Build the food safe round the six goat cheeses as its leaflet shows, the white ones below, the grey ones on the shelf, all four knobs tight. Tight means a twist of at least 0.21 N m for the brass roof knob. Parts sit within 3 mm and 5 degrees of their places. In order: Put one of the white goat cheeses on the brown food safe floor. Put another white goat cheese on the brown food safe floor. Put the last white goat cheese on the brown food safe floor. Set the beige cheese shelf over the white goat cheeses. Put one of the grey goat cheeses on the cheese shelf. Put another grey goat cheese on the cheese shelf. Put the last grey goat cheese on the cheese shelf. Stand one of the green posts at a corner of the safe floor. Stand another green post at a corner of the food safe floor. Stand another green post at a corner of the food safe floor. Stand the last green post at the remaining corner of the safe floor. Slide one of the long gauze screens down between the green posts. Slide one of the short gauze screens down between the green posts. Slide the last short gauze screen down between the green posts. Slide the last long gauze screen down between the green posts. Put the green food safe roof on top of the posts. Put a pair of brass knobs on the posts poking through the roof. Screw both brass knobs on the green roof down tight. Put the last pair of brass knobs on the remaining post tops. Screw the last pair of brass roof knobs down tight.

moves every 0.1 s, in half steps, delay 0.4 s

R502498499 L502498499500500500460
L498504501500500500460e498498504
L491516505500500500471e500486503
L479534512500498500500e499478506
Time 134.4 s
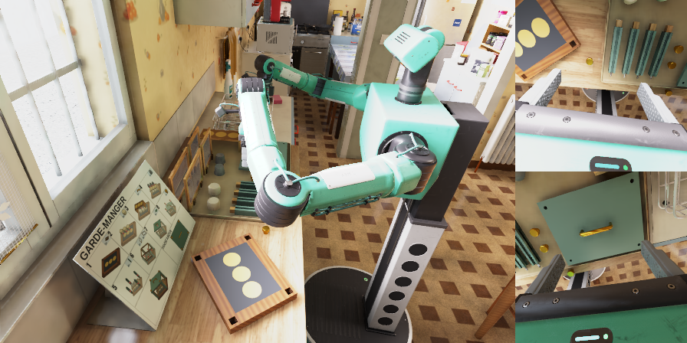C534 R511650595500600499517501599110e583634641 L498635474499600500517500598110e517608387

L465550521e494484515
L453568528500496500500e486506530
L444580536501496502500
L440590537501494502500
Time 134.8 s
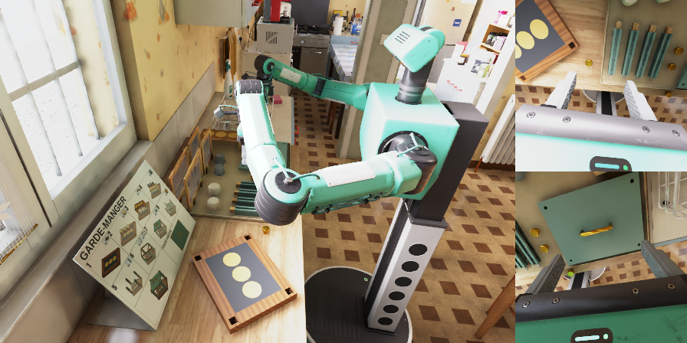C534 R511650595500600499517501599110e583634641 L496637475499600500517500598068e517607387

R503498497 L438592538
L440590537500496500500
L440590537500496500500
L443584534501496502500
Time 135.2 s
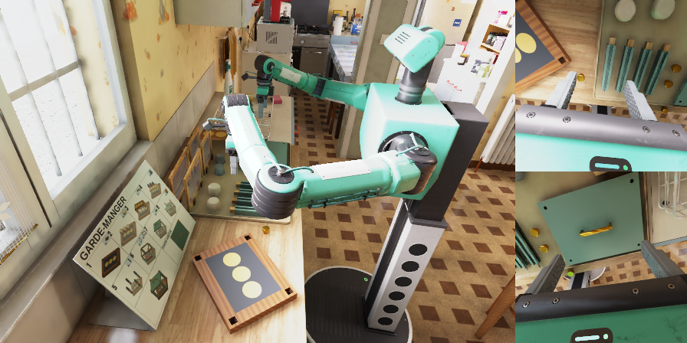C534 R511650595500600499517501599110e583634641 L485652481500600500514500599068e515608392

L450572531501496502500
L462556523501496502500
L474538516
L486518509
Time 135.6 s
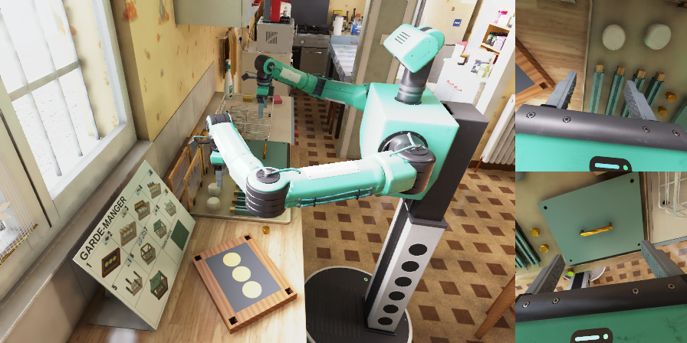C534 R511650595500600499517501599110e583634641 L472671490501600499511501599068e511617403

hold
hold
L503498497
hold
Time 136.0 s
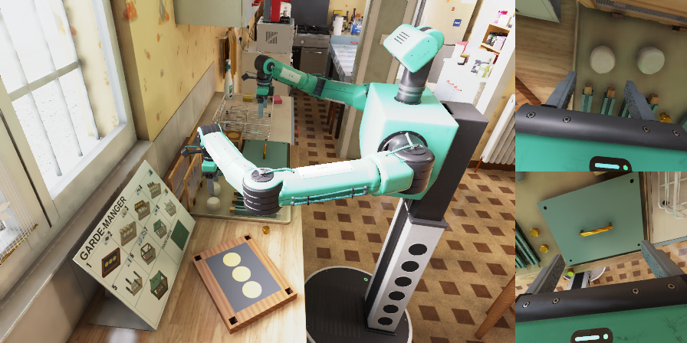C534 R511650595500600499517501599110e583634641 L464682494500600500509500600068e509623411

hold
L503498497
L505496496
hold
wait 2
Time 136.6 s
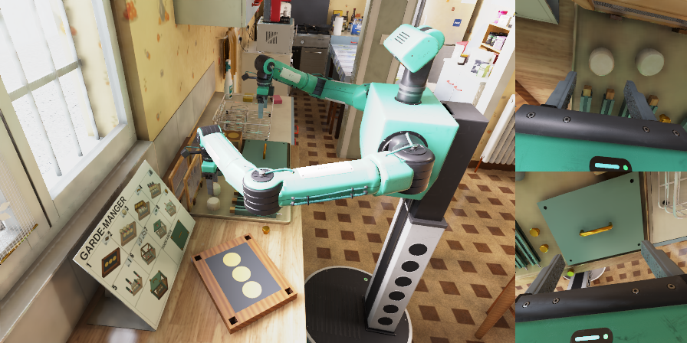C534 R511650595500600499517501599110e583634641 L464683495500600500509500600068e509624412

L499500498
L500500500
L500500500
L500498500
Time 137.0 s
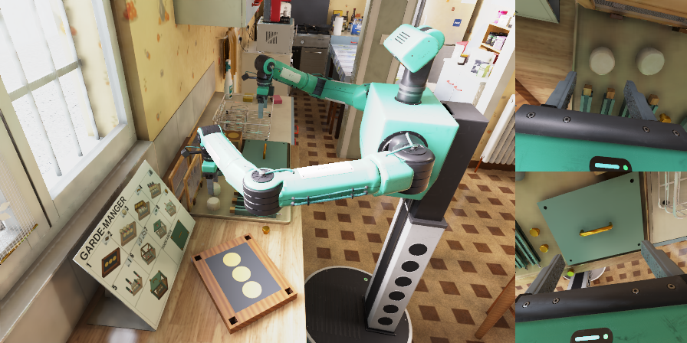C534 R511650595500600499517501599110e583634641 L464682494500600500509500600068e509624412

L500498500
hold
hold
hold
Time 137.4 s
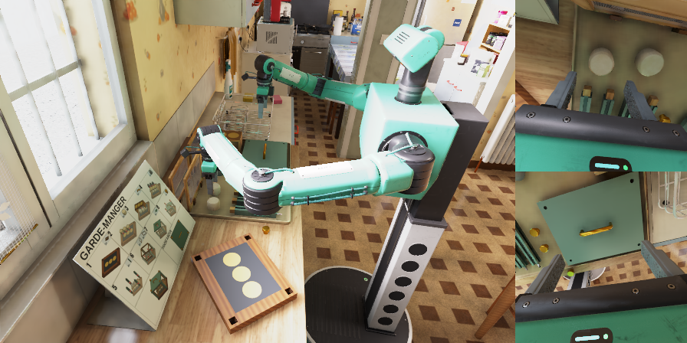C534 R511650595500600499517501599110e583634641 L464683495500600500509500600068e509624412

L503506497500498500500
L503516497
L503532497
L502544496
L502552496
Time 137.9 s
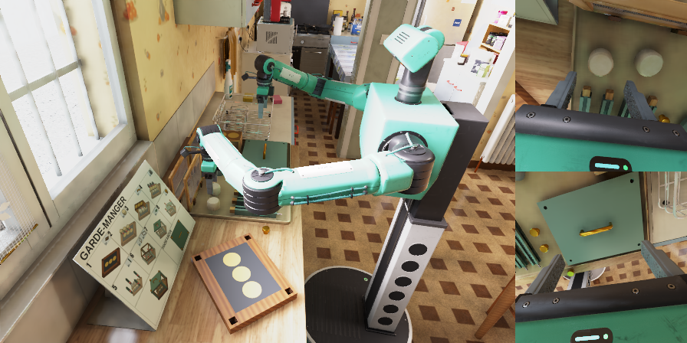C534 R511650595500600499517501599110e583634641 L464683495500600500509500600068e509624413

L503552497
L503546497
L503542497
L503536497
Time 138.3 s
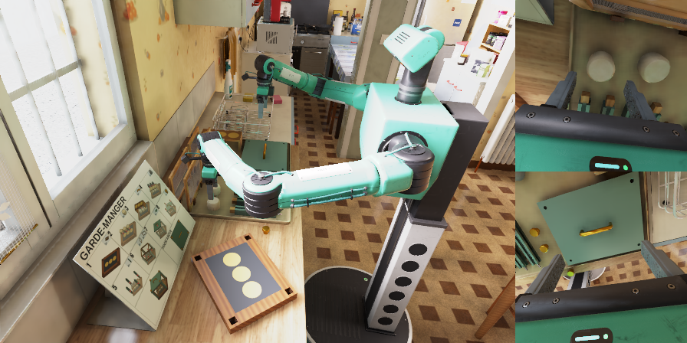C534 R511650595500600499517501599110e583634641 L464692495500600500508500600068e509628413

L503528497
L500520497
L500512497
hold
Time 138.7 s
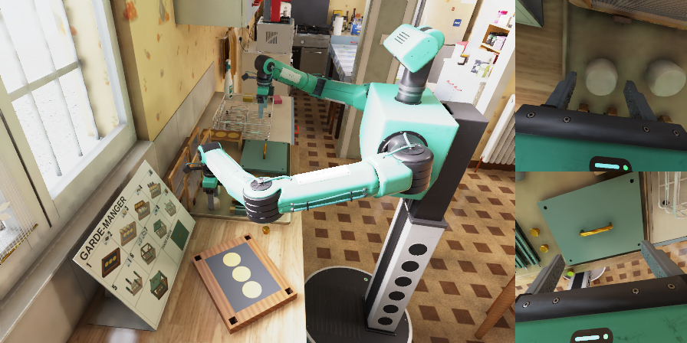C534 R511650595500600499517501599110e583634641 L464700495500600500508500600068e510632414

hold
hold
L502498499500500500495
hold
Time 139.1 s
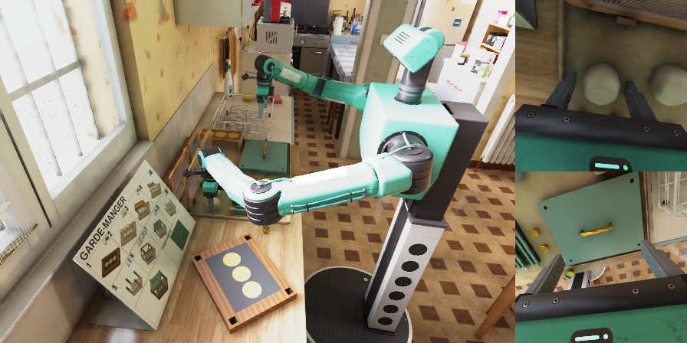C534 R511650595500600499517501599110e583634641 L464705495500600500508500600068e510634414

hold
L503498497501500502495
hold
L503498497500500500495
hold
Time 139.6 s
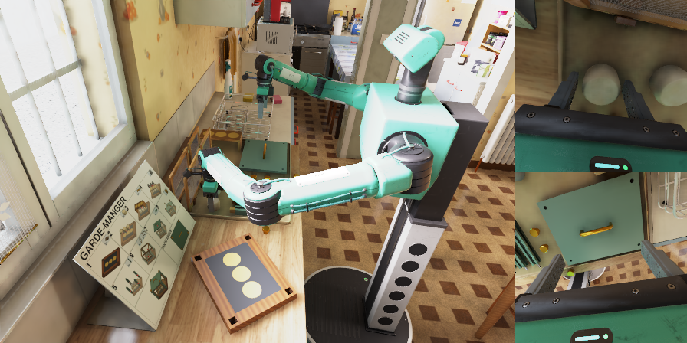C534 R511650595500600499517501599110e583634641 L464705495500600500508500600063e510634415

L502498499500500500495
hold
L502498499500500500495
hold
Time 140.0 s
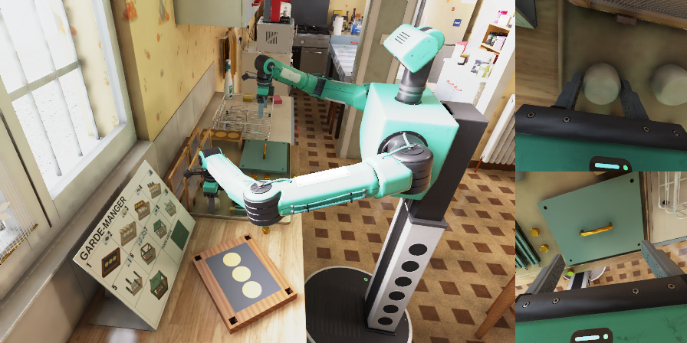C534 R511650595500600499517501599110e583634641 L464705495500600500508500600053e510634414

hold
L503492497
L503484497
L502470499
L500450497
L500432497
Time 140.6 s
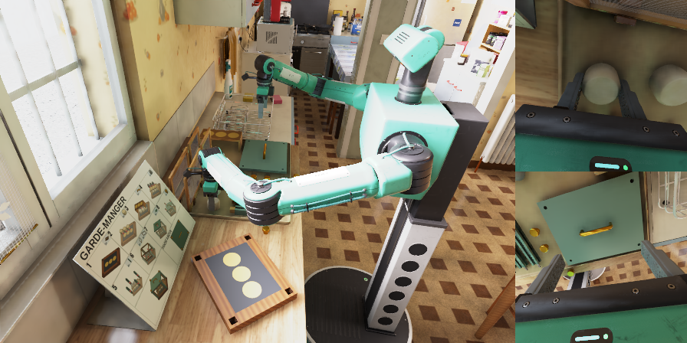C534 R511650595500600499517501599110e583634641 L464705495500600500508500600049e510634414

L502422499
L502426499
L502446499500502500500
L502466499
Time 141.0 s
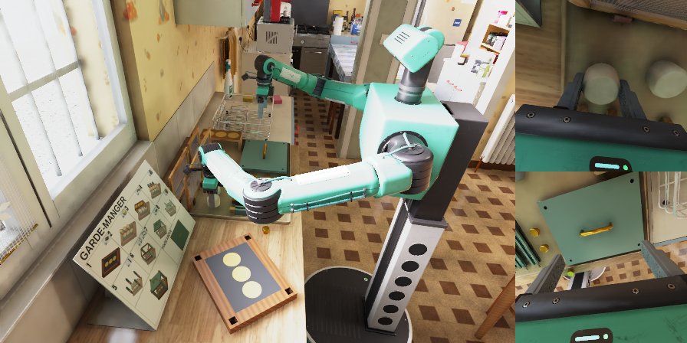C534 R511650595500600499517501599110e583634641 L464697495500600500508500600049e510630413

hold
hold
hold
L506498482
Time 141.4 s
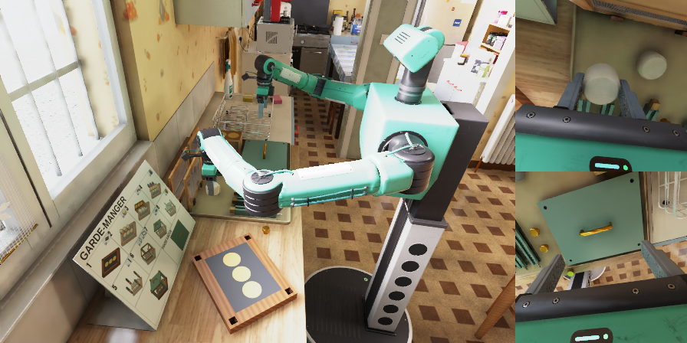C534 R511650595500600499517501599110e583634641 L464685495500600500509500600049e509625412

L514498463500498500500
L522500435502496499500
L530502411502496499500
L537504387500494500500
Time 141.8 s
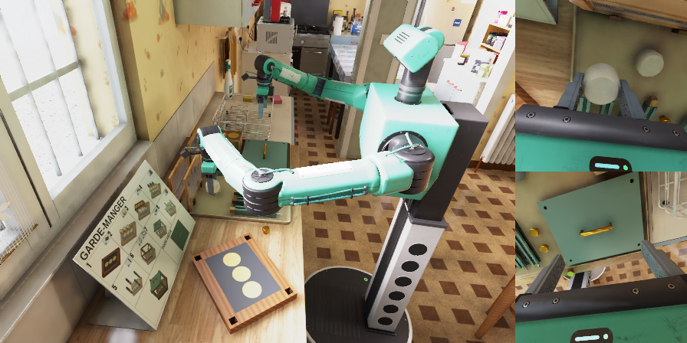C534 R511650595500600499517501599110e583634641 L464683495500600500509500600049e509624413

L544506371500494500500
L547506365500494500500e558494382
L548506363499494498500e567492386
L546504364500494497500e573492393
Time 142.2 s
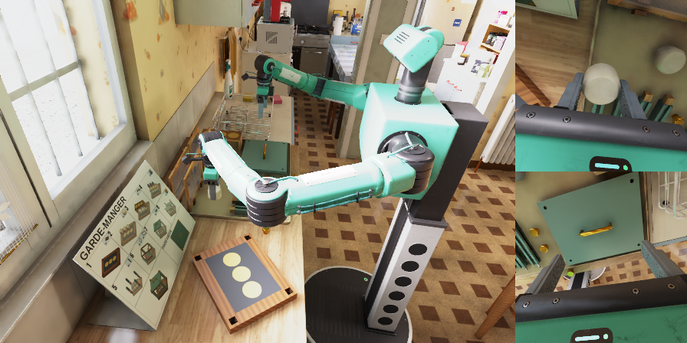C534 R511650595500600499517501599110e583634641 L468684480500600500507500600049e514624394

L544506368500494497500
L540504382499494498500
L536504398
L527502426499498498500
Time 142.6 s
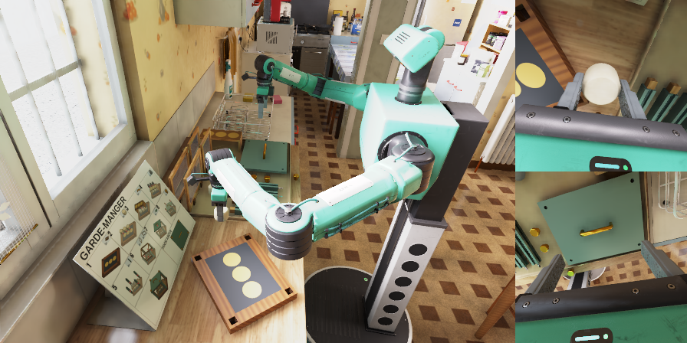C534 R511650595500600499517501599110e583634641 L477686452499600500502500600049e529623369

L518500452
L508498478500498500500
hold
hold
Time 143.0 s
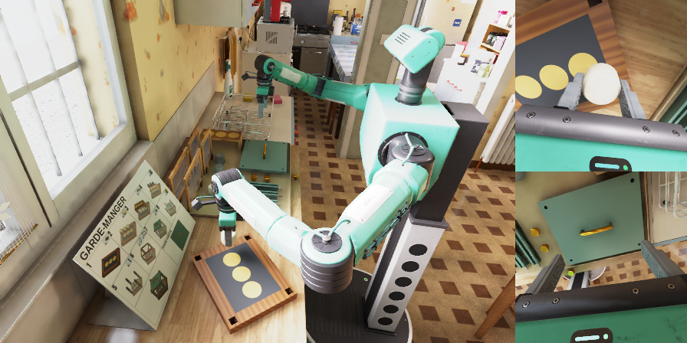C534 R511650595500600499517501599110e583634641 L484687431500600501499499600049e541622356

hold
L503498500
hold
hold
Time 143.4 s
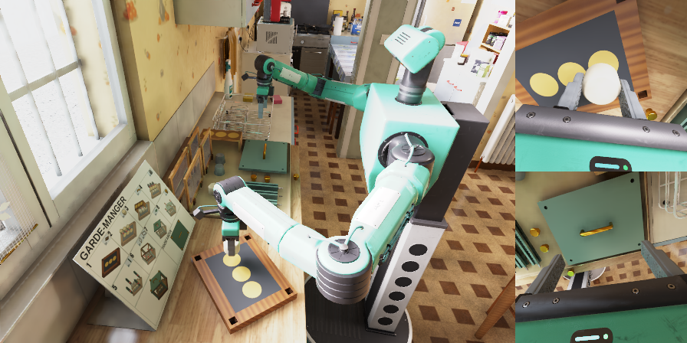C534 R511650595500600499517500599110e583634641 L486687424500600501498499600049e546622352

L503498503
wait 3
L503506500
L501514502
L500526503
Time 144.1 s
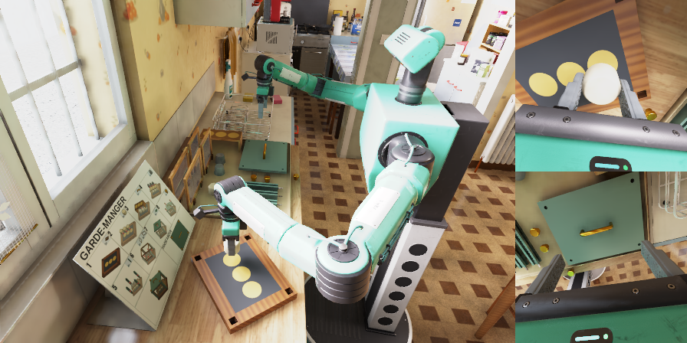C534 R511650595500600500517500599110e583634641 L486687425500600501498499600049e545622352

L500536503498500501500
L501538502
L503532500
L503524500
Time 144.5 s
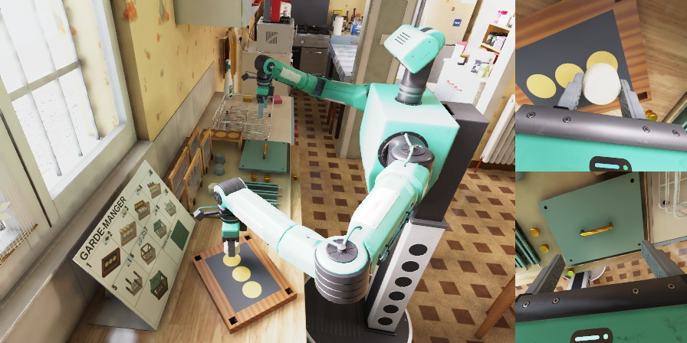C534 R511650595500600500517500599110e583634641 L486689425500600501498499600049e545623352

L503518500
L503512500
L503506500
hold
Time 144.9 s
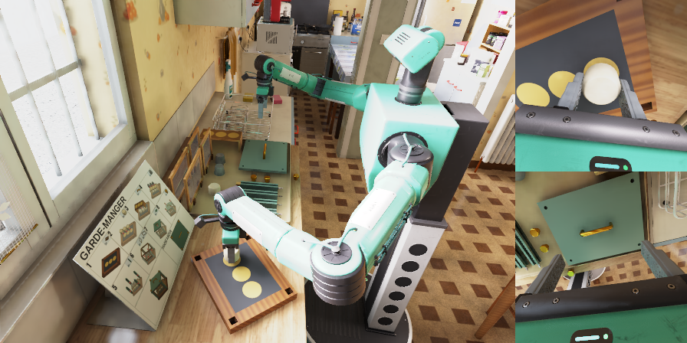C534 R511650595500600500517500599110e583634641 L486697425500600500498500600049e544625353

L502502499500500500514
hold
hold
hold
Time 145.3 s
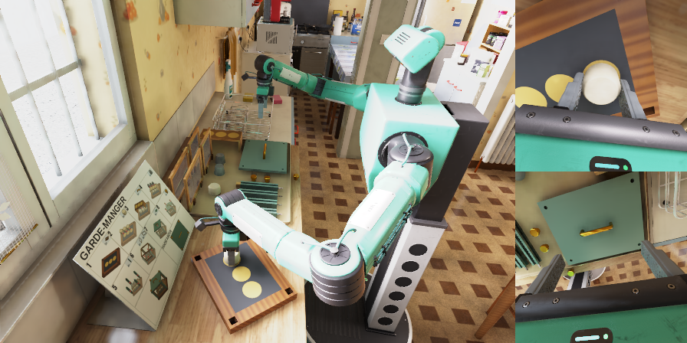C534 R511650595500600500517500599110e583634641 L486700425500600500498500600049e544626354

L503496500
hold
hold
hold
L501492502
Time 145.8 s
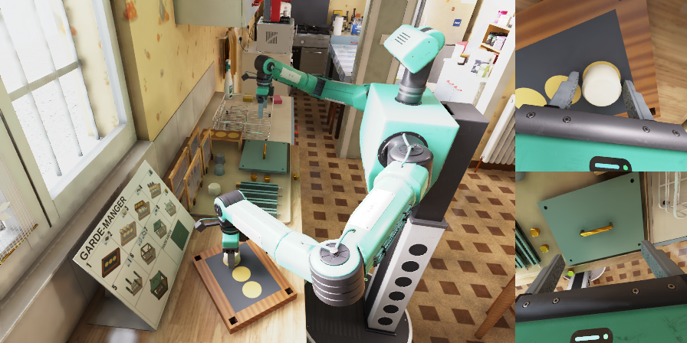C534 R511650595500600500517500599110e583634641 L486700425500600500498500600063e544626354

L501482502
L501466502
L501452507e493478504
L495448525500496500500e480478514
L488450546500494500505e464486529
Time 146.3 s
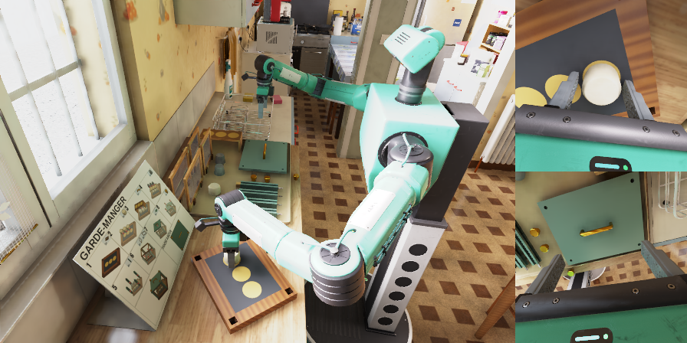C534 R511650595500600500517500599110e583634641 L486699425500600500498500600063e544626354

L483464574500490500500e447500549
L475476596500488500500e431502570
L472486611500486500500
L472490617500486500500
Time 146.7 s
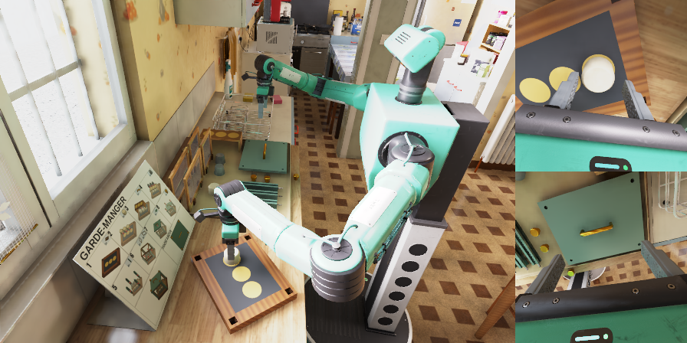C534 R511650595500600500517500599110e583634641 L485690429500600500496500600065e541622356

L473494618500486500500
L472494617500486500500
L470494618501484502500
L470494621500484503500
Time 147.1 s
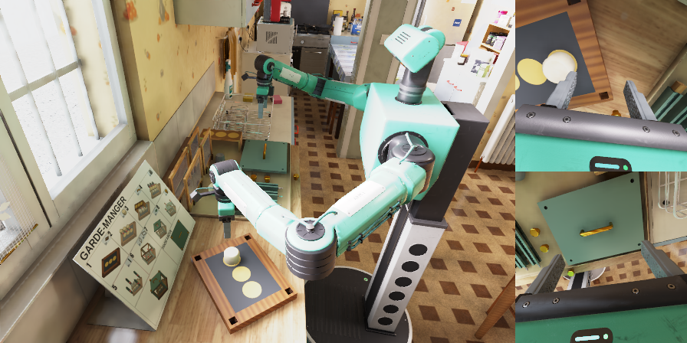C534 R511650595500600500517500599110e583634641 L480685446500600500489500599068e530622367

L470494618500484503500
L470492618501486502500
L470492618501486502500
L470492615501486502500
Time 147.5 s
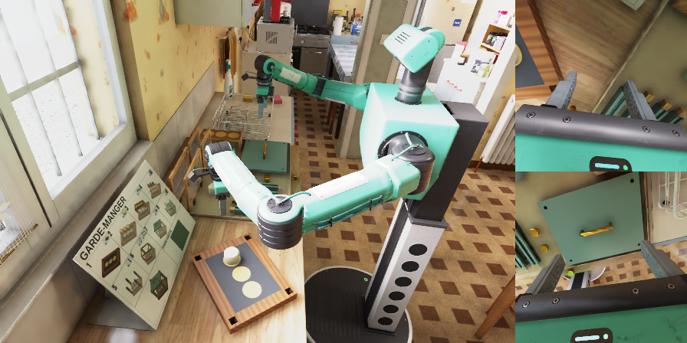C534 R511650595500600500517500599110e583634641 L473684475501600500476500597068e514624394

L473494602501486502500
L477494589501488502500
L483494561500492503500
L489496537500494503500
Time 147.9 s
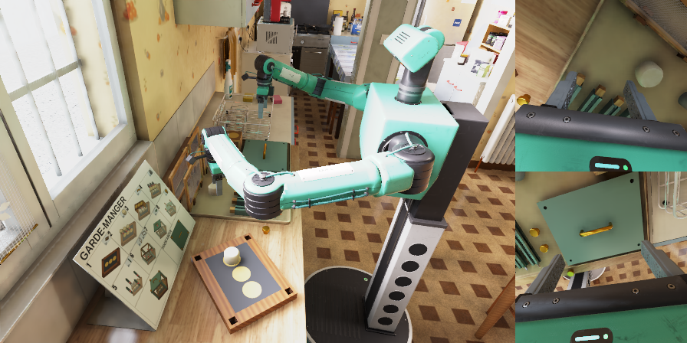C534 R511650595500600500517500599110e583634641 L467683497501600500467501594068e509625413

L496498514
L498498501
hold
hold
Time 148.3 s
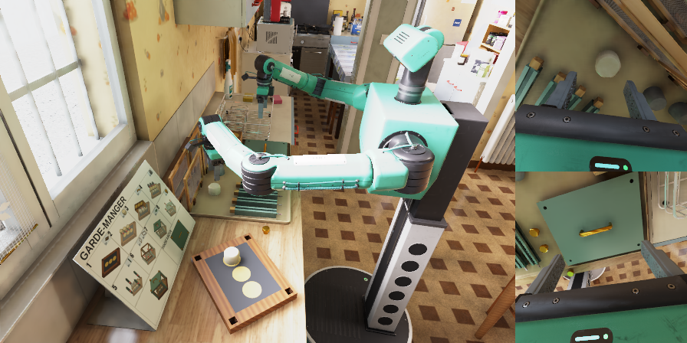C534 R511650595500600499517501599110e583634641 L462682517500600499459501591068e507624436

L503498497
hold
L503502497
L502510496
